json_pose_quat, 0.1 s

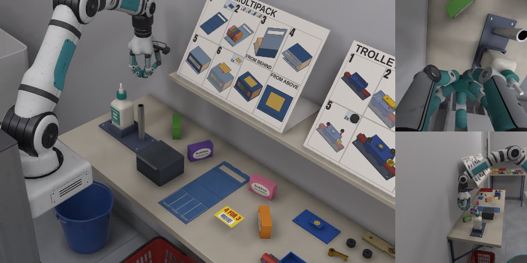R 656 210 211, 0 0 -100, -71 70 0, 21, tips 0 -19 146, 17 -6 146, 11 14 146, -11 15 146, -18 -6 146. Base. Camera -532 -1069 1238, 61 52 -59, 67 -74 4
{"arm": {"position": [0.656, 0.210, 0.211], "rotation": [0.002, -0.384, 0.923, 0.000], "gripper": 0.021, "thumb": [0.000, -0.019, 0.146], "index": [0.017, -0.006, 0.146], "middle": [0.011, 0.014, 0.146], "ring": [-0.011, 0.015, 0.146], "little": [-0.018, -0.006, 0.146]}, "base": [0.000, 0.000, 0.000]}

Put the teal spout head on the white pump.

{"arm": {"position": [0.640, 0.210, 0.237], "rotation": [-0.003, -0.451, 0.893, 0.001], "gripper": 0.006, "thumb": [0.000, -0.007, 0.140], "index": [-0.001, 0.000, 0.137], "middle": [-0.001, 0.000, 0.136], "ring": [-0.001, 0.001, 0.136], "little": [-0.001, 0.000, 0.136]}}
